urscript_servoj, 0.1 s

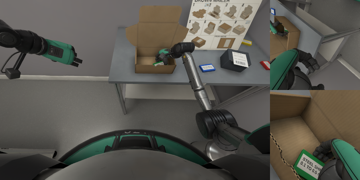R joints 26 13 -12 86 -155 70 168, 574 -168 17, 1 0 -100, 92 40 1, 64, tips 15 6 124, 21 85 125, 4 85 125, -13 85 122, -28 81 109. L joints 67 88 -69 126 81 -53 -70, 445 307 174, 60 33 -73, 1 91 42, 34, tips 15 -22 124, 24 -71 125, 6 -72 125, -10 -40 66, -22 -40 59. Torso joints 325. Base. Head 0 57. Camera 91 0 514, 50 0 -87, 0 -100 0
servoj([0.4607, 0.2225, -0.2125, 1.4991, -2.7070, 1.2181, 2.9289]) # right
rq_move(85) # right
set_thumb([0.015, 0.006, 0.124]) # right
set_index([0.021, 0.085, 0.125]) # right
set_middle([0.004, 0.085, 0.125]) # right
set_ring([-0.013, 0.085, 0.122]) # right
set_little([-0.028, 0.081, 0.109]) # right
servoj([1.1632, 1.5339, -1.2022, 2.1949, 1.4222, -0.9243, -1.2282]) # left
rq_move(164) # left
set_thumb([0.015, -0.022, 0.124]) # left
set_index([0.024, -0.071, 0.125]) # left
set_middle([0.006, -0.072, 0.125]) # left
set_ring([-0.010, -0.040, 0.066]) # left
set_little([-0.022, -0.040, 0.059]) # left
set_torso([0.325])
set_base([0.000, 0.000, 0.0000])
set_head([0.0013, 0.9986])

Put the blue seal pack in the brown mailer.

servoj([0.4696, 0.2250, -0.2104, 1.5187, -2.7058, 1.2451, 2.9371]) # right
rq_move(79) # right
set_thumb([0.015, 0.004, 0.124]) # right
set_index([0.021, 0.088, 0.125]) # right
set_middle([0.004, 0.088, 0.125]) # right
set_ring([-0.013, 0.088, 0.122]) # right
set_little([-0.027, 0.085, 0.109]) # right
set_middle([0.006, -0.072, 0.126]) # left
set_little([-0.021, -0.040, 0.059]) # left
set_base([0.000, 0.000, 0.0002])
